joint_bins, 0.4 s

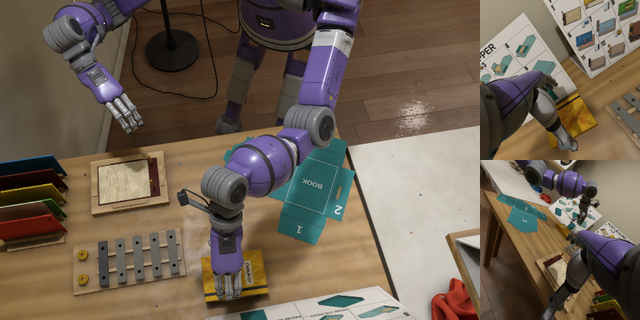R joints 49 48 1 114 89 -88 -33, 449 -229 973, 8 16 -98, 42 89 18, 96, tips 15 -37 106, 21 130 107, 4 130 108, -13 131 105. L joints 90 9 -31 62 10 -92 49, 701 153 944, -4 -8 -100, -87 -49 7, 96, tips 15 21 118, 21 -115 119, 4 -115 120, -13 -116 116. Torso joints 409. Base. Camera 917 287 1902, -43 -18 -88, -39 92 0

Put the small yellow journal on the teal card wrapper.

128 128 128 128 128 128 128 255 128 128 128 128 128 128 128 128 128 128 128 128 120 128 134 125 118 131 123 255 128 128 128 128 128 128 128 128 128 128 128 128 128 128 128 128
